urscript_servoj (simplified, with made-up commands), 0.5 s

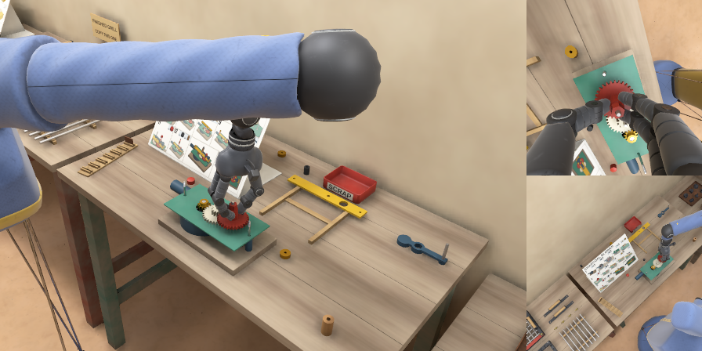R joints 107 54 -123 128 -69 1 -2, 555 -299 117, -7 3 -100, -95 29 7, 9, tips 0 -16 176, 15 16 178, -15 16 178. Torso joints 759. Base. Camera -59 -1086 889, 55 62 -56, 76 -65 4
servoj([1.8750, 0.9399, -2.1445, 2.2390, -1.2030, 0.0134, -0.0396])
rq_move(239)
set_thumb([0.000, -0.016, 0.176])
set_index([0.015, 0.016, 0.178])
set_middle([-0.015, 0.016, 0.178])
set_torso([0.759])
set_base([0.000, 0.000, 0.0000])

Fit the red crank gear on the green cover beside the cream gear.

servoj([1.8678, 0.9400, -2.1450, 2.2374, -1.1994, 0.0059, -0.0413])
rq_move(255)
set_thumb([0.000, -0.005, 0.171])
set_index([0.015, 0.006, 0.175])
set_middle([-0.015, 0.007, 0.174])
set_base([0.000, 0.000, -0.0001])
